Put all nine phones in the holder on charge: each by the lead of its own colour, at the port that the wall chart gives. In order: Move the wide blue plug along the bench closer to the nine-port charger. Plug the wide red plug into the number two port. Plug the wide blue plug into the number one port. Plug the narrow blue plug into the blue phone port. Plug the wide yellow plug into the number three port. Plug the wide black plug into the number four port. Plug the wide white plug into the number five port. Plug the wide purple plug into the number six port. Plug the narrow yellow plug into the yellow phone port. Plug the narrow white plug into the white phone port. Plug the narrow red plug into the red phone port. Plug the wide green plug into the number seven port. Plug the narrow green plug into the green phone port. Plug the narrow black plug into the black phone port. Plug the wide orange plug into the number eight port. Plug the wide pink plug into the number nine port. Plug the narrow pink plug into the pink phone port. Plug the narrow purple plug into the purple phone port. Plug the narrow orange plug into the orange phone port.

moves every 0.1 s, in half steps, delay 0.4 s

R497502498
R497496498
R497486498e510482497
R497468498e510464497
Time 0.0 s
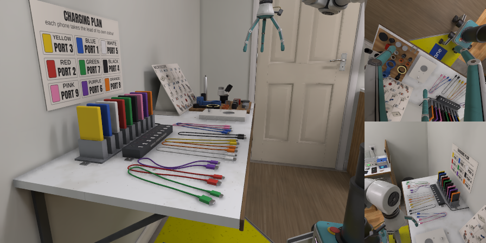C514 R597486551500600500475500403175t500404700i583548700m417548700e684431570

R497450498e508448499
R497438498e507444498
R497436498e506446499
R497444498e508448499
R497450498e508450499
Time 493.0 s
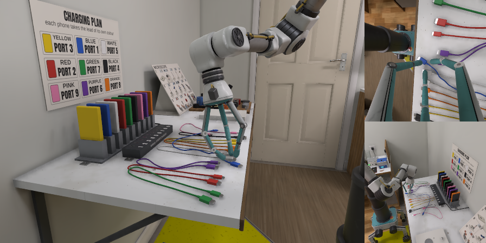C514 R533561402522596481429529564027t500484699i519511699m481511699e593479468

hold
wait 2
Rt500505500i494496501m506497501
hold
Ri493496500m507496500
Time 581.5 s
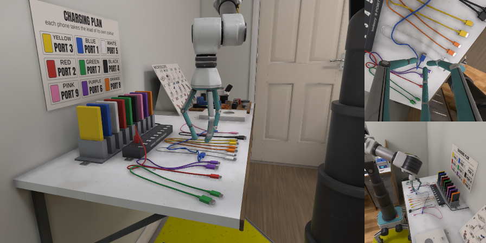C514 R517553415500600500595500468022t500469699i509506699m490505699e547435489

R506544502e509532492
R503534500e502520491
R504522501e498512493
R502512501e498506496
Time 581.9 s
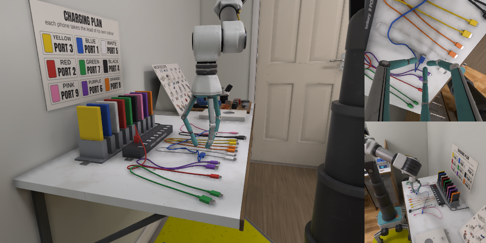C514 R517560415501600501596499471022t500469699i509506699m490505699e550442487

hold
hold
Rt500511500
hold
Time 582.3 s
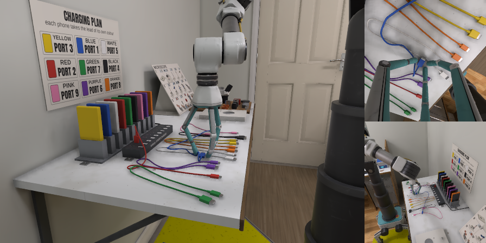C514 R518565415500600500596500472022t500469699i509506699m490505699e550444486

hold
Rt500503500
Rt500503500
Rt500505501i500498501
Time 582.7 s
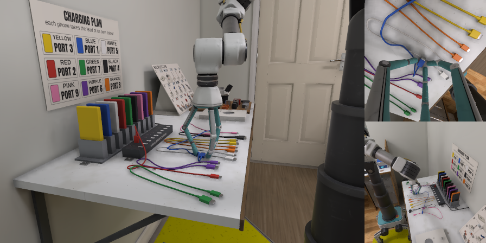C514 R517565415500600500596500472018t500475699i509506699m490505699e550444486

Rt500506500i500496501
Rt500507500i501495501
Rt500506498i500494500m500499500
Ri500493499m500498500
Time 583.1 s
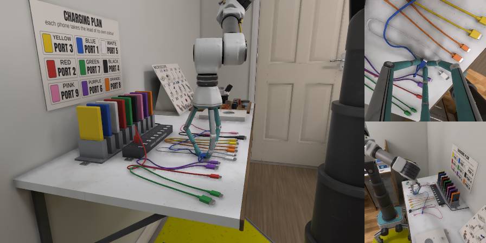C514 R517565415500600500596500472016t500479700i509507699m490506699e550444486

Rt500505496i500492498m500497500
Rt500504496i500492498m500495500
Rt500504497i500492498
Rt500504499m500495500
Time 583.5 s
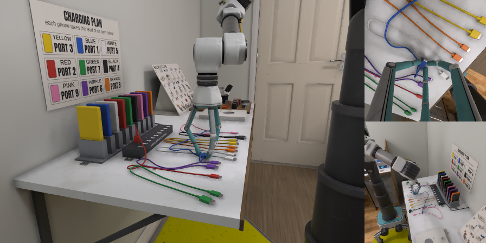C514 R517565415500600500596500472015t500481700i510506700m490507700e550444486

Rt500496502i498500501m501500500
Ri497499501
Ri496499501
Ri495498500
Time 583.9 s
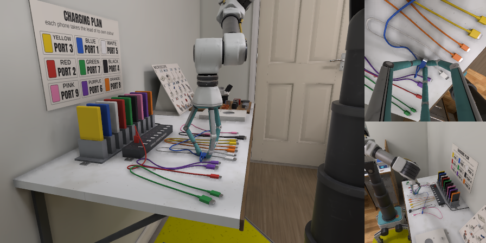C514 R518565415500600500596500472015t500480698i510505699m491505700e550444486

Ri495497500
Rt500508498i490495496m510494496
Rt500502500i499499500m503498500
Ri499499500
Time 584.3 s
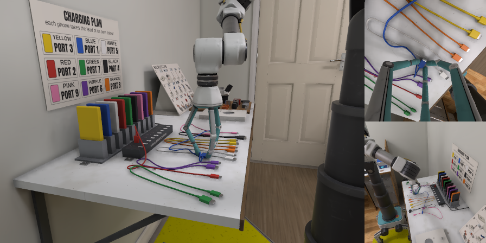C514 R518565415500600500596500472016t500476700i508505700m491505700e550444486

Rt500508498i490493496m509494496
Rt500517494i480488490m519488490
Rt500522492i474484486m525485486
Rm524486487
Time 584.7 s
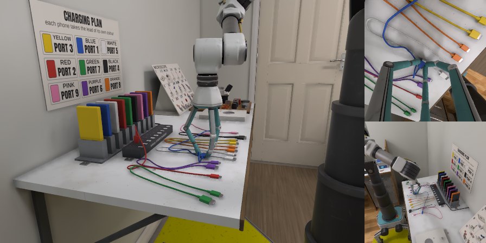C514 R517566415500600500596500472012t500477700i506504699m494504700e550444486

Ri476485487
R503498502
R502490501
R502480501
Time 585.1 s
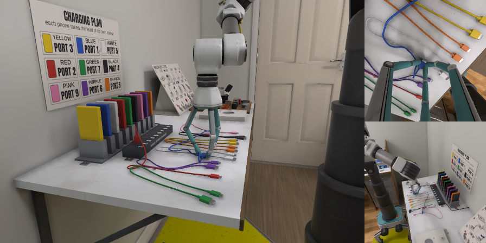C514 R517566415500600500596500472007t500480698i503503699m496503699e550444486

R502474501
R503474500
hold
R504494501
